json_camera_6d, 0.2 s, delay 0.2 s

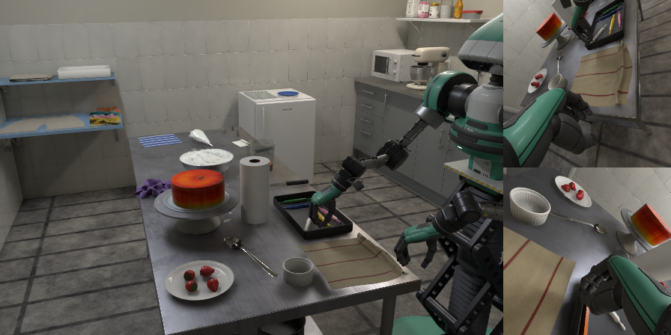R 240 191 1495, 2 94 34, -99 6 -11, 0, tips 16 41 122, 21 55 124, 4 54 124, -13 52 121, -28 54 110. L 449 256 1205, 1 94 33, 81 19 -55, 30, tips 15 -24 124, 21 -69 125, 4 -69 125, -13 -70 122, -27 -72 109. Base. Camera 1594, -1 -94 -34
{"right": {"position": [0.240, 0.191, 1.495], "rotation": [0.127, 0.335, -0.933, -0.992, 0.059, -0.114], "gripper": 0.000, "thumb": [0.016, 0.041, 0.122], "index": [0.021, 0.055, 0.124], "middle": [0.004, 0.054, 0.124], "ring": [-0.013, 0.052, 0.121], "little": [-0.028, 0.054, 0.110]}, "left": {"position": [0.449, 0.256, 1.205], "rotation": [0.584, -0.277, 0.763, 0.812, 0.188, -0.553], "gripper": 0.030, "thumb": [0.015, -0.024, 0.124], "index": [0.021, -0.069, 0.125], "middle": [0.004, -0.069, 0.125], "ring": [-0.013, -0.070, 0.122], "little": [-0.027, -0.072, 0.109]}, "base": [0.000, 0.000, 0.000]}

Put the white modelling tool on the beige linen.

{"right": {"position": [0.232, 0.185, 1.515], "rotation": [0.102, 0.341, -0.935, -0.995, 0.049, -0.091], "gripper": 0.000, "thumb": [0.015, 0.041, 0.125], "index": [0.021, 0.053, 0.125], "middle": [0.004, 0.051, 0.125], "ring": [-0.013, 0.050, 0.121], "little": [-0.028, 0.052, 0.110]}, "left": {"position": [0.449, 0.256, 1.205], "rotation": [0.584, -0.277, 0.763, 0.812, 0.189, -0.553], "gripper": 0.030, "thumb": [0.015, -0.024, 0.124], "index": [0.021, -0.069, 0.125], "middle": [0.004, -0.070, 0.125], "ring": [-0.013, -0.070, 0.122], "little": [-0.027, -0.072, 0.109]}, "base": [0.000, 0.000, 0.000]}
